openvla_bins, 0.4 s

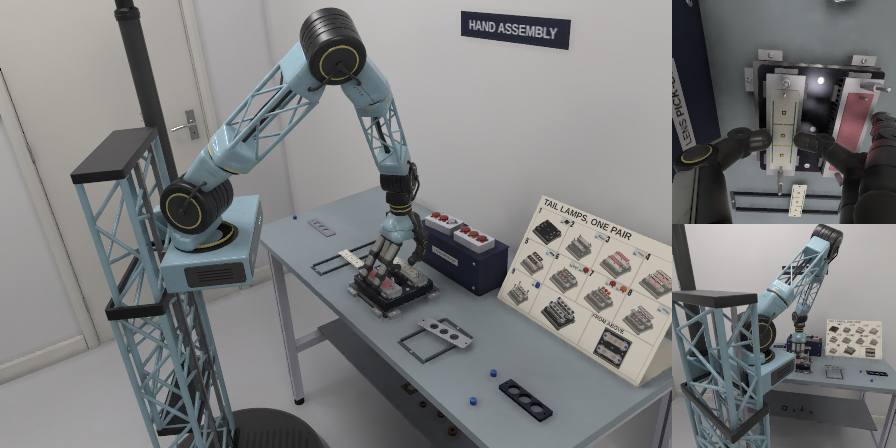R 194 121 1628, 11 88 45, -85 31 -41, 26, tips 0 -27 158, 30 115 165, 0 22 160, -30 115 165. Base. Camera 936, -10 -88 -46

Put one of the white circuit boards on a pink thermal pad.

128 128 128 128 128 128 60 128 125 128 128 133 124 128 132 128 128 133 124 128 128 128
